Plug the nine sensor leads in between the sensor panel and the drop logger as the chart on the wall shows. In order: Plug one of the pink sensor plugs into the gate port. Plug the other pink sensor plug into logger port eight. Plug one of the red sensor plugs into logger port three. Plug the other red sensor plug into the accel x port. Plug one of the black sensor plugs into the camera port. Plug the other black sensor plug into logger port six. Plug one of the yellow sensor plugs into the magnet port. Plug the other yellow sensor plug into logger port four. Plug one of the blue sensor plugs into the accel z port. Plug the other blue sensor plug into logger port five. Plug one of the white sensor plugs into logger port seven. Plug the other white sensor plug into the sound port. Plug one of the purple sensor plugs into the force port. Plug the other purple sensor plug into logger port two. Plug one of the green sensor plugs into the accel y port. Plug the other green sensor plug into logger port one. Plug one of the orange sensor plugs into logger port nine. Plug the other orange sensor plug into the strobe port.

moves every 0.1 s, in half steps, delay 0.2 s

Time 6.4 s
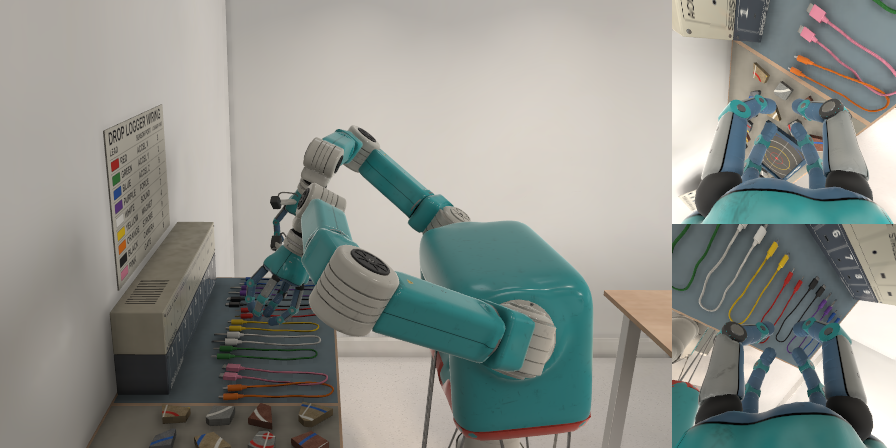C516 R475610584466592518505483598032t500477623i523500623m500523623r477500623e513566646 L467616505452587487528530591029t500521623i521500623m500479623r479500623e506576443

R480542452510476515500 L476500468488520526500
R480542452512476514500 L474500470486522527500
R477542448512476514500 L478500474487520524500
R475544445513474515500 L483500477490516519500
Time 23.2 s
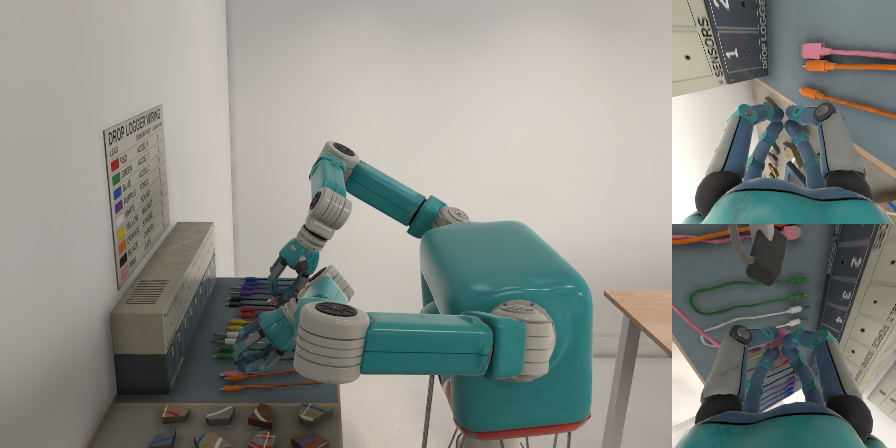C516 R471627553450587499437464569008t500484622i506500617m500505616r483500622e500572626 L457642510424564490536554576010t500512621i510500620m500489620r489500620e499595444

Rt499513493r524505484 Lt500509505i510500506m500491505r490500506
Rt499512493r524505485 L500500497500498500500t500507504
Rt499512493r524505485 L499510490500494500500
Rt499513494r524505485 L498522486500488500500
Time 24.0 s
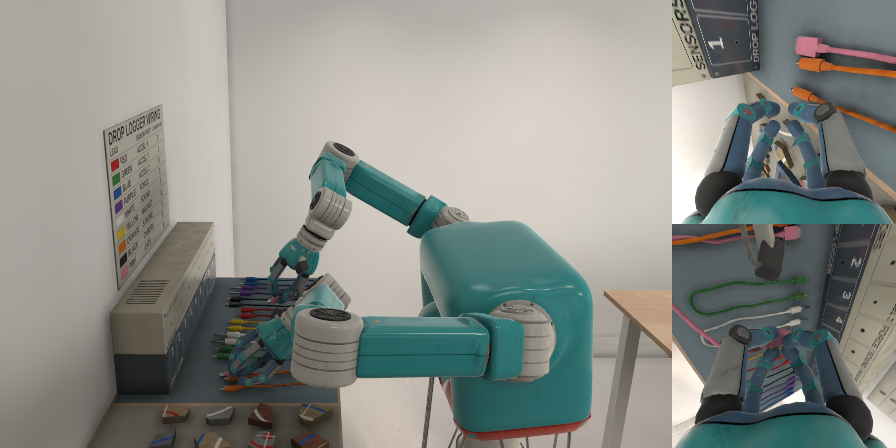C516 R471627553450587499437464569008t500484622i506500617m500505616r483500622e500572626 L456648509425564483529554579018t500516623i515500623m500485623r485500623e497599446

Rt499513493r524505485 L501522541
Rt499513493r524505485 L502518540r499500501
Rt499513493r524505485 L501510528
Rt499513493r524505485 L501506517
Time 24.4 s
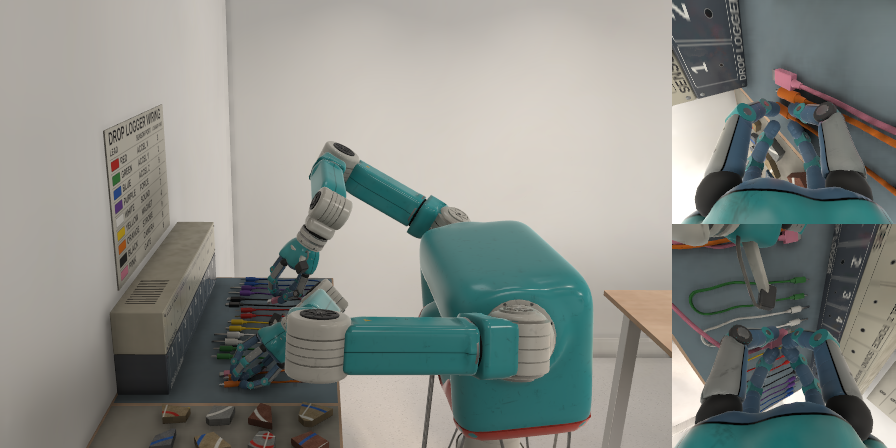C516 R471627553450587499437464570008t500484622i506500617m500505616r483500622e500572626 L455655519426564481526554580016t500514623i515500623m500485623r486500623e493604459

Rt499513494r524505485 Lr497500501
Rt499513494r524505485 L501504502t500504502r496500502
Rt499513493r524505484 Lr495500502
Rt499513493r524505485 Lt500505502r494500502
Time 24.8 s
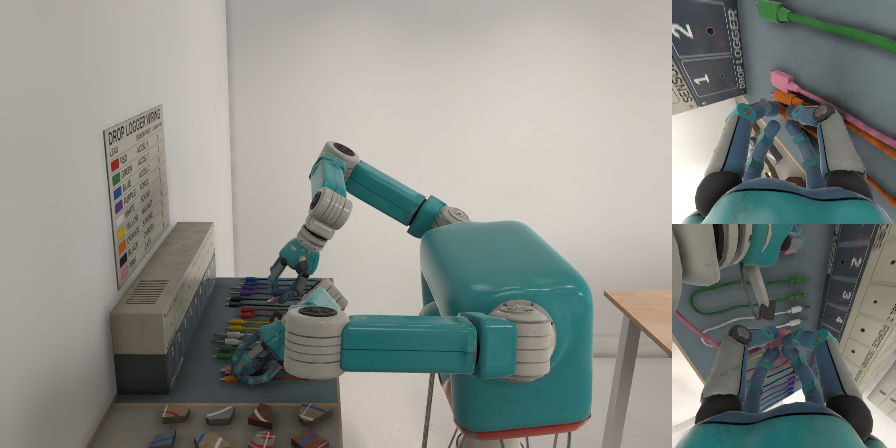C516 R471627553450587499437464569008t500484622i506500617m500505616r483500622e500572626 L455655521426564480526555580015t500512622i515500623m500485623r488500622e493605461

Rt499513493r524505485 Lt500504502i495500500m500504501r496500502
Rt499513493r524505485 L501504502t500503501r497500501
Rt499513493r524505485 Li494500500m500505500
Rt499513493r524505485 Lt500502501i498500499m500502499r499500501
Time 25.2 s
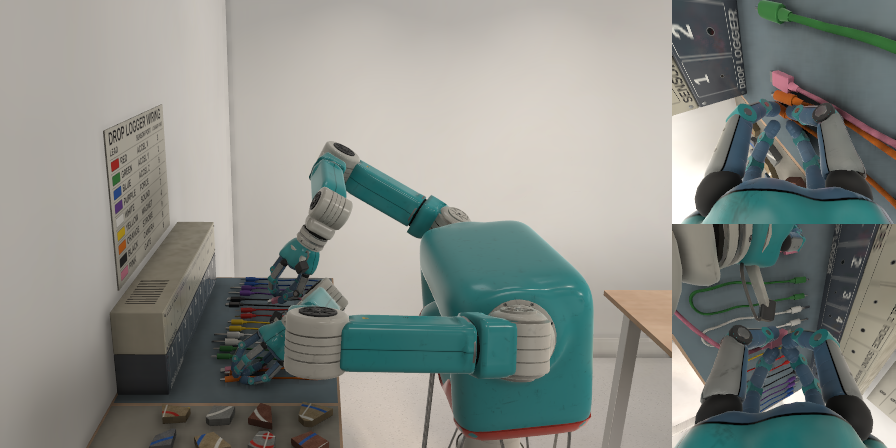C516 R471627553450587499437464569008t500484622i506500617m500505616r483500622e500573626 L455655521426564481526555580014t500513622i514500624m500485623r488500622e493605461

Rt499513493r524505485 L501502502t500487493i479500486m500521486r519500489
Rt499513493r524505485 Lt500476483i466500469m500535469r533500472
Rt499513493r524505485 Lt500470475i463500458m500538458r539500459
Rt499513493r524505485 L502498499i464500460m500535461r537500460
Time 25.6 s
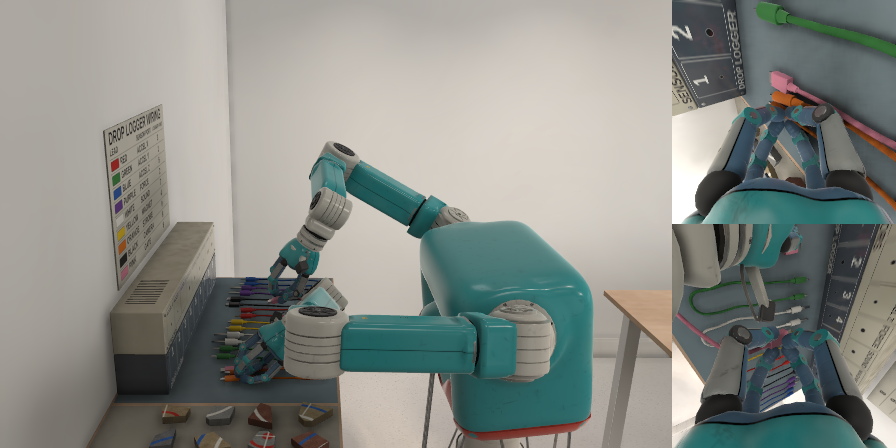C516 R471627553450587499437465569008t500484622i506500617m500505616r483500622e500573626 L455655522426564481527554580002t500509621i506500620m500494620r491500621e493605461

Rt499513493r524505485 L502492499t500475478i465500461m500533463
Rt499513493r524505485 L500476500t500478481i467500467m500531469r534500465
Rt499513493r524506485 L500464500t500482487i473500477m500525478r529500475
Rt499513493r524506485 L503472500t500483488m500525479r529500476
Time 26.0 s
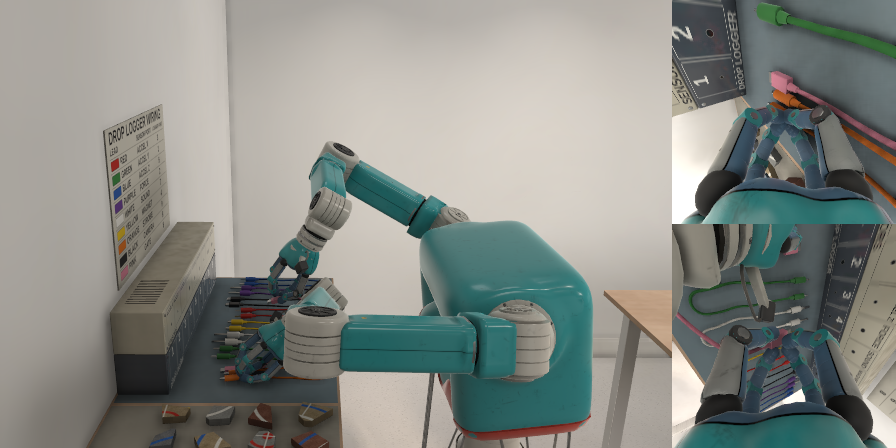C516 R470627553450587499437465569008t500484622i506500617m500505616r483500622e500572626 L455654522426565481527554580000t500507619i505500619m500496619r492500621e493604461

Rt499513493r524506485 L503482500
Rt499513493r524506485 L502492499t500483487
Rt499512494r524506485 Lt500481486i471500475m500527476r531500473
Rt499512494r524506485 Lt500478482i468500469m500530470r534500467
